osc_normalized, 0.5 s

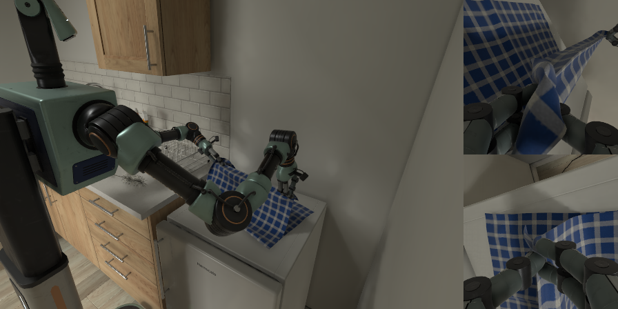R 538 -514 183, 29 -10 -95, -93 22 -31, 0, tips 0 -5 145, 12 4 148, -12 4 147. L 619 -142 163, -5 -86 -50, -58 -38 72, 0, tips 0 1 144, 12 -7 148, -12 -3 147. Camera -232 -759 683, 76 50 -41, 56 -83 2

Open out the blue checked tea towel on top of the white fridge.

[0.128, -0.024, -0.134, -0.081, -0.142, -0.032, 1.00, 0.000, 0.000, 0.000, 0.000, 0.000, 0.000, 0.000, 0.000, 0.000, 0.119, -0.023, -0.084, 0.102, 0.256, 0.287, 1.00, 0.000, 0.000, 0.000, 0.000, 0.000, 0.000, 0.000, 0.000, 0.000]
